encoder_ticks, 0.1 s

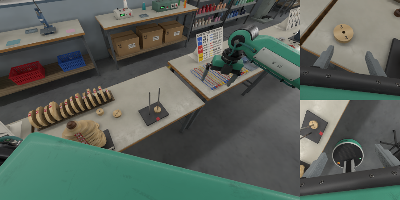R joints 83 41 -76 97 -94 100 -120, 611 -209 1233, 0 0 -100, -9 -100 0, 110. L joints 11 73 -120 108 -28 -88 2, 45 573 843, 39 63 -67, 86 -51 2, 73. Torso joints 854. Base. Camera 127 17 1637, 59 13 -80, 22 -98 0
2989,2514,1189,3152,977,3186,682,110,2170,2873,687,3281,1725,1046,2065,73,854,0,0,2048

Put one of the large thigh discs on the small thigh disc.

2989,2514,1189,3152,977,3186,682,110,2177,2886,709,3218,1766,1113,2083,73,854,0,0,2048
